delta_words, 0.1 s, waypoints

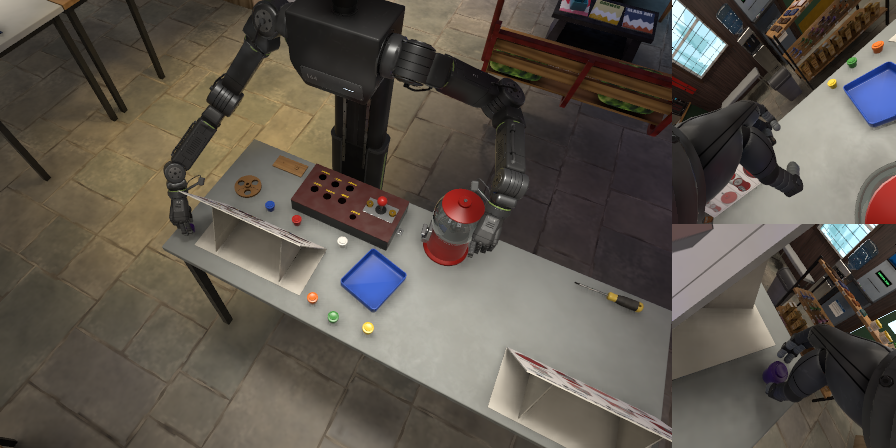R -508 1256 790, 0 100 -4, 7 -4 -100, 38, tips 13 14 104, 20 64 105, 6 65 106, -9 34 55, -18 33 50. L 381 1019 577, 0 100 0, 47 0 88, 33, tips 13 -8 92, 13 -70 93, 5 -37 62, -8 -34 55, -18 -33 50. Base. Camera 2090, 0 84 54, 100 0 0

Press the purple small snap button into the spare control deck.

R down 1 tipaway 0 close 11t500504500i500494500m500493500l500500498 L right 0 cw 1 open 1t500500500i500501500m500500500r500500500l500500500 B500500500
